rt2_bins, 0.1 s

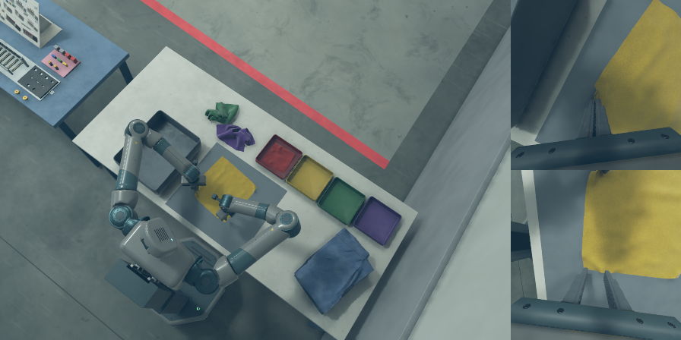R 424 -83 854, -1 0 -100, 99 -16 0, 39. L 450 165 818, 0 0 -100, 61 -80 0, 2. Base. Camera 41 -405 2976, 31 16 -94, 57 -82 5

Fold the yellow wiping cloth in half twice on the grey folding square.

0 127 129 123 128 128 128 177 128 128 128 128 128 128 255 128 128 128
